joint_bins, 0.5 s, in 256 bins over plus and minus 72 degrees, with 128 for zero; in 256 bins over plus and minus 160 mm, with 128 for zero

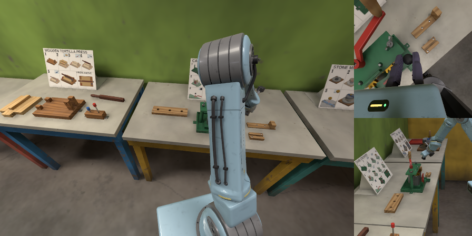R joints -9 28 -51 124 -26 -3 -132, 467 -319 207, 34 -60 -72, -79 -60 13, 21. Torso joints 506. Base. Camera 20 167 696, 69 -16 -71, -22 -97 0

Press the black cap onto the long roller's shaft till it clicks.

104 137 122 122 141 127 142 0 128 128 128 128
